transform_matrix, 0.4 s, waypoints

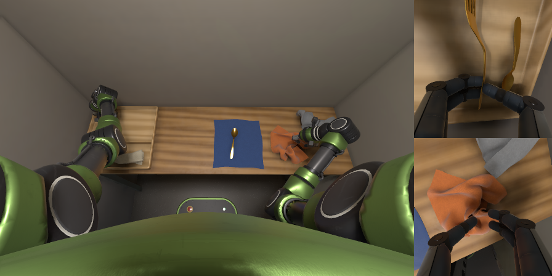R 422 -459 105, 14 -21 -97, -28 -95 17, 18, tips 0 -19 145, 12 17 147, -12 17 147. L 600 553 24, 0 12 -99, 4 99 12, 0, tips 0 7 127, 12 -6 130, -12 -8 130. Base. Head 0 66. Camera 94 1 893, 41 0 -91, 0 -100 0
right matrix: 0.950 -0.280 0.136 0.422 -0.249 -0.945 -0.210 -0.459 0.188 0.166 -0.968 0.105; gripper: 0.018; thumb: 0.000 -0.019 0.145; index: 0.012 0.017 0.147; middle: -0.012 0.017 0.147
left matrix: -0.999 0.039 0.001 0.600 0.039 0.992 0.122 0.553 0.004 0.122 -0.992 0.024; gripper: 0.000; thumb: 0.000 0.007 0.127; index: 0.012 -0.006 0.130; middle: -0.012 -0.008 0.130
base: 0.000 0.000 0.000
head: 0.001 1.150

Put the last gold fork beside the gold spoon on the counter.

right matrix: 0.950 -0.281 0.138 0.422 -0.249 -0.945 -0.211 -0.460 0.190 0.166 -0.968 0.127; thumb: 0.000 -0.018 0.146; index: 0.012 0.017 0.146
left matrix: -0.999 0.039 0.000 0.599 0.039 0.992 0.122 0.552 0.005 0.122 -0.993 0.046; thumb: 0.000 -0.001 0.122; index: 0.012 0.000 0.126; middle: -0.012 -0.001 0.127
head: 0.002 1.149
